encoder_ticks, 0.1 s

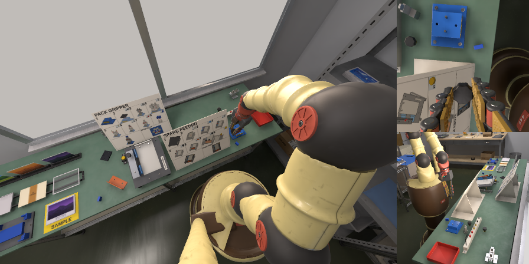R joints 13 -19 48 111 2 36 -128, 411 -83 229, 7 1 -100, -91 -40 -6, 26. Torso joints 257. Base. Camera 38 182 950, 47 -6 -88, -13 -99 0
2199,1833,2590,3312,2072,2463,587,26,257,0,0,2048

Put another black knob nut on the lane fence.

2131,1797,2589,3351,2086,2457,535,17,257,0,0,2048
